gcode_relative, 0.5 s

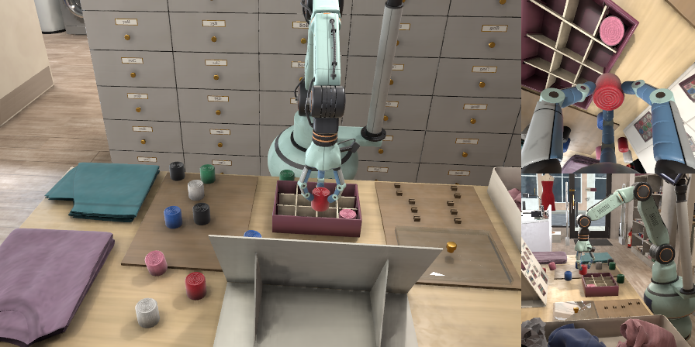R 425 22 138, 1 -1 -100, 100 1 1, 41, tips 0 -29 146, 26 15 146, -24 14 146. Base. Camera 1454 -8 822, -85 -10 -52, -11 99 -1

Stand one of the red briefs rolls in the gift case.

G91 G1 X-32.0 Y19.9 Z-25.1 A0.0 B0.0 C0.0 S26.8
